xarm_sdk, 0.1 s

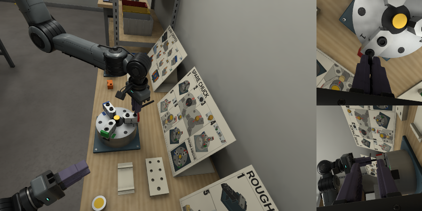R 279 -199 140, 84 54 0, 0 0 -100, 28. L 450 35 161, 1 0 -100, -57 82 0, 7. Base. Camera 404 -433 663, 20 68 -70, 98 -13 15
right.set_servo_cartesian([279.2, -199.5, 139.5, -89.9, -0.1, -57.5])
right.set_gripper_position(251)
left.set_servo_cartesian([449.6, 34.6, 161.4, -179.8, 0.6, -145.4])
left.set_gripper_position(67)
base.move(0.0, 0.0, 0.0)

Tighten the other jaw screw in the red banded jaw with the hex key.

right.set_servo_cartesian([279.5, -199.5, 139.6, -89.9, -0.1, -57.5])
left.set_servo_cartesian([449.2, 33.2, 161.4, -179.5, 1.7, -153.9])
left.set_gripper_position(4)
base.move(0.1, 0.1, 0.0)
